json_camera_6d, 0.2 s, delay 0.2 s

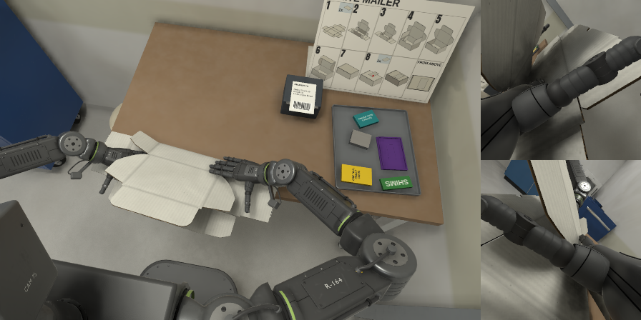R -6 69 906, -22 34 91, -92 -38 -9, 81, tips 103 1 26, 23 129 68, 4 133 80, -15 122 82, -33 105 70. L -336 40 950, 17 41 89, -98 -1 19, 81, tips 103 -1 27, 20 -126 74, 3 -134 79, -17 -126 77, -32 -103 71. Base. Camera 1652, 1 -42 -91
{"right": {"position": [-0.006, 0.069, 0.906], "rotation": [-0.316, 0.861, -0.399, -0.922, -0.378, -0.086], "gripper": 0.081, "thumb": [0.103, 0.001, 0.026], "index": [0.023, 0.129, 0.068], "middle": [0.004, 0.133, 0.080], "ring": [-0.015, 0.122, 0.082], "little": [-0.033, 0.105, 0.070]}, "left": {"position": [-0.336, 0.040, 0.950], "rotation": [-0.083, 0.910, -0.406, -0.982, -0.005, 0.190], "gripper": 0.081, "thumb": [0.103, -0.001, 0.027], "index": [0.020, -0.126, 0.074], "middle": [0.003, -0.134, 0.079], "ring": [-0.017, -0.126, 0.077], "little": [-0.032, -0.103, 0.071]}, "base": [0.000, 0.000, 0.000]}

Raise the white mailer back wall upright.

{"right": {"position": [-0.007, 0.073, 0.915], "rotation": [-0.301, 0.868, -0.394, -0.937, -0.346, -0.048], "gripper": 0.081, "thumb": [0.102, 0.000, 0.026], "index": [0.030, 0.119, 0.081], "middle": [0.004, 0.120, 0.094], "ring": [-0.015, 0.122, 0.081], "little": [-0.033, 0.105, 0.070]}, "left": {"position": [-0.338, 0.042, 0.957], "rotation": [-0.079, 0.906, -0.416, -0.989, -0.019, 0.147], "gripper": 0.081, "thumb": [0.103, 0.000, 0.026], "index": [0.024, -0.118, 0.085], "middle": [-0.001, -0.122, 0.093], "ring": [-0.010, -0.127, 0.074], "little": [-0.032, -0.104, 0.071]}, "base": [0.000, 0.000, 0.000]}
